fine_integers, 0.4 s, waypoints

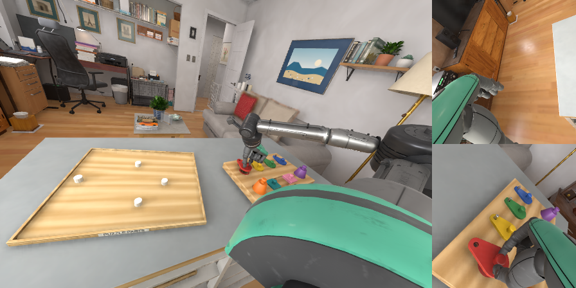R 298 -607 77, 1 0 -100, -29 -96 0, 6, tips 15 31 124, 16 60 125, 7 45 63, -10 43 56, -22 42 51. L 447 220 385, 0 0 -100, -100 0 0, 96, tips 15 12 123, 21 -106 124, 4 -106 125, -13 -107 122, -28 -104 102. Base. Head -55 20. Camera 179 -77 414, 43 -77 -47, -79 -57 21
29812,-60731,7660,31066,-4610,129,595,1485,3115,12389,1563,5951,12509,674,4468,6292,-1006,4324,5560,-2190,4174,5111,44736,21986,38531,22212,-22194,-23,9600,1506,1202,12308,2109,-10567,12423,400,-10621,12530,-1253,-10690,12154,-2813,-10437,10222,0,0,0,-9640,3542

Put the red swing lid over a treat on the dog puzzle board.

29869,-60753,5721,31077,-4593,127,0,1617,4068,12123,1703,5046,12207,666,4484,6352,-1039,4269,5569,-2138,4131,5169,44733,21997,38531,22212,-22195,-21,9600,1506,1202,12308,2109,-10567,12423,400,-10621,12530,-1253,-10690,12154,-2813,-10437,10222,-12,-1,0,-9635,3541
